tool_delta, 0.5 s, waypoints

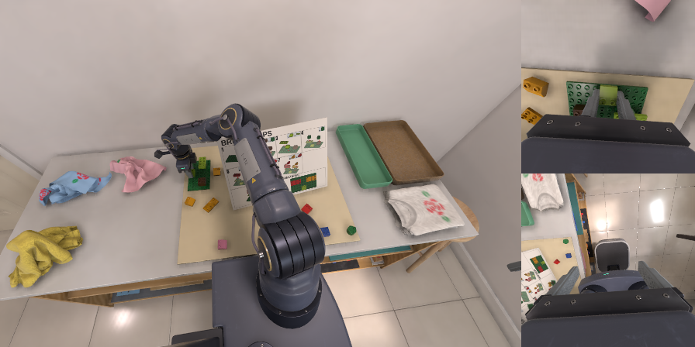R 397 347 14, 0 100 0, 14 0 -99, 110. L -309 794 560, 0 100 1, -11 -1 99, 30. Base. Head 82 55. Camera 832, 0 82 57, 100 0 0

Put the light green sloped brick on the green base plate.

R500500500500500500500 L498499501500500499470 B500500500
